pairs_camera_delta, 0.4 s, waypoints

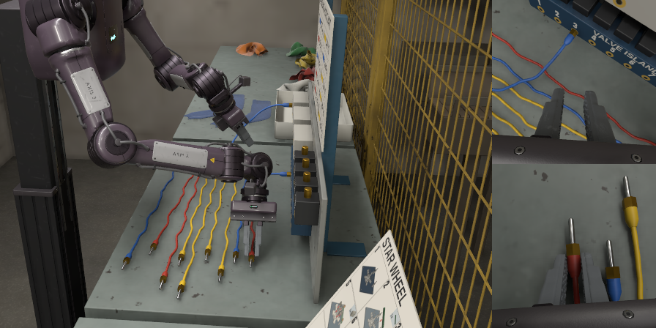R 14 212 1333, -5 99 -15, -100 -4 5, 14. L 2 -67 1528, 47 68 57, 44 38 -82, 20. Base. Camera 771, 2 -91 -42

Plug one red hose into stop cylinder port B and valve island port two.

R: position x=-16 y=-116 z=-77 rotation rx=-8.6 ry=-16.8 rz=-9.1 grip=-14 | L: position x=+5 y=+47 z=+23 rotation rx=+0.3 ry=-11.7 rz=-5.7 | base forward=+0 left=+0 turn_left=+0.0
